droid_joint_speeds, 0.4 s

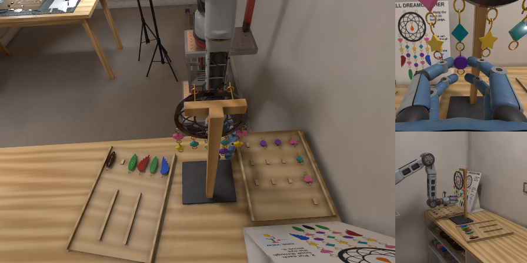R joints 3 57 126 -4 -94 90, 867 -23 1009, 100 0 0, 0 -100 0, 22, tips 18 -20 146, 18 18 147, -18 14 145, -18 -14 145. Torso joints 513. Base. Camera 1146 -105 1551, -56 1 -83, 6 100 -2

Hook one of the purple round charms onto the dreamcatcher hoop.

[0.00, 0.00, 0.00, 0.00, -0.01, 0.00, 0.94, 0.000, -0.003, 0.001, 0.000, 0.006, 0.002, 0.000, 0.003, 0.000, 0.000, 0.000, 0.000, 0.000, 0.000, 0.000, 0.000]
